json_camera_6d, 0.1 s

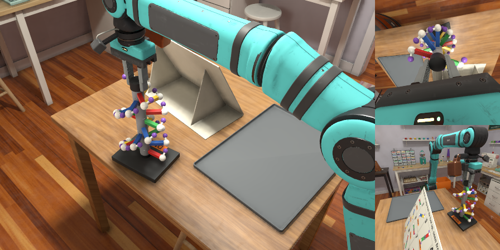R -130 -109 859, 1 75 66, -78 -40 47, 37. Camera 1524, 0 -75 -66
{"arm": {"position": [-0.130, -0.109, 0.859], "rotation": [-0.623, 0.520, -0.585, -0.783, -0.405, 0.473], "gripper": 0.037}}

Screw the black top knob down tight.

{"arm": {"position": [-0.130, -0.110, 0.857], "rotation": [-0.624, 0.520, -0.584, -0.781, -0.411, 0.470], "gripper": 0.032}}
